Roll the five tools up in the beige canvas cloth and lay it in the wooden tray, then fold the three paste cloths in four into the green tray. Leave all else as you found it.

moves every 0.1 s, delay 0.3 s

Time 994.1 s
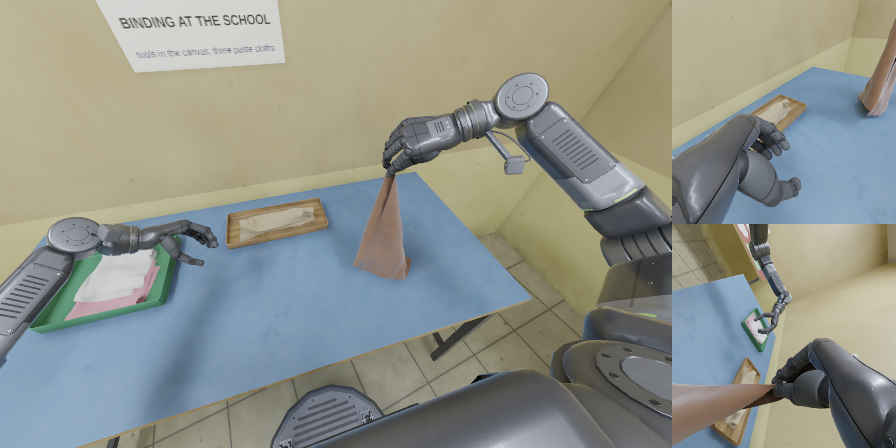C546 R525566350457582538412471462000t515544625i523553626m504549626r487547622l472549609e614567295 L417618332556582487467507406040t515481624i521426625m504426625r488425622l472423609e374591240

R474470486502493505500 L502497501498505497500
R475471485501493505500 L502496501498505497500
R475472484501492504500 L502497501498505496500
R474477483500493504500e482494517 L502497501498504496500
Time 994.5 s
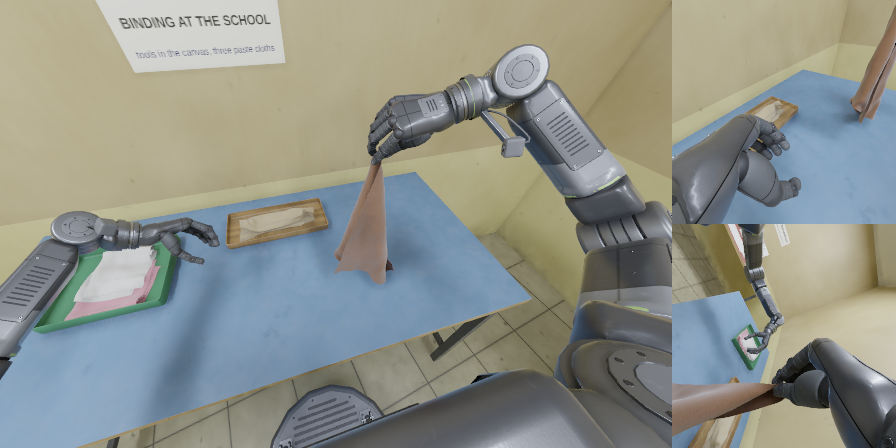C546 R515555344449579534418467453000t515544625i523552626m504549626r487547622l472549609e608567302 L417617333559579481462506408040t515481624i521426625m504426625r488425622l472423609e376591244

R471482483500494504500 L501498501498504496500
R468487482500494504500i497488496 L501497501498505496500
R465490481499494503500 L502497500498505496500
R465493481499495503500 L502497501498505497500
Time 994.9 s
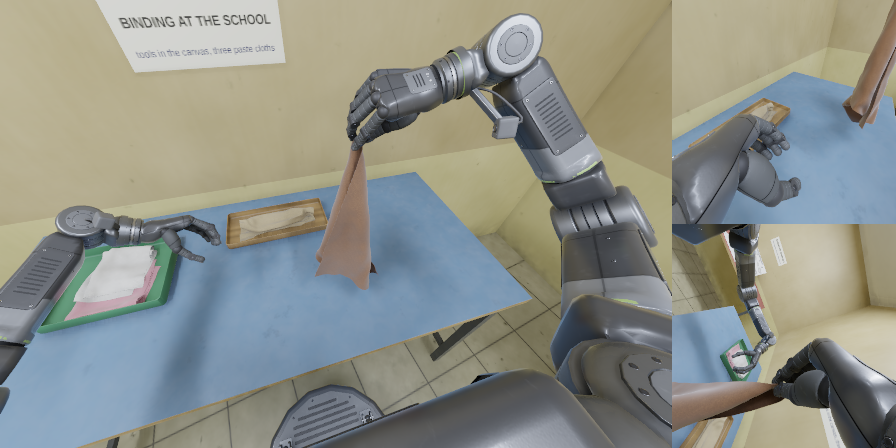C546 R504545338442576529425463446000t515544625i523552626m504549626r487547622l472549609e601565309 L418616333562575475456506410040t515481624i521426625m504426625r488425622l472423609e378591249

R465493480499495503500 L503498501498505497500
R465491480499495504500 L503498501498505497500
R465491480498495504500e476497513 L503497501498504496500
R464491480499495503500 L502497501498504496500
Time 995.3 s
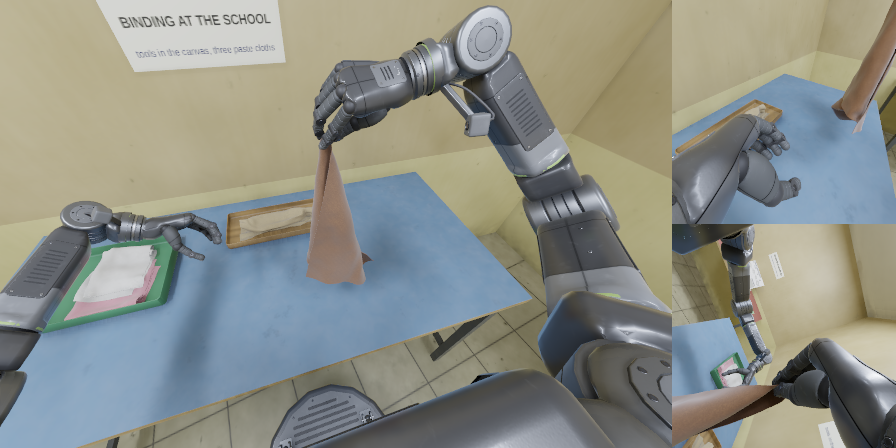C546 R490542331437574524430460441000t514544625i522552626m504549626r487547622l472549609e591565316 L419615334563571468450506413040t515481624i521426625m504426625r488425622l472423609e381591253

R465491481499495503500 L502498501498505496500
R464490480499494503500 L503497501498505497500
R466491482498495503500 L502497501498505497500
R470491483499496503500 L502498501498504497500
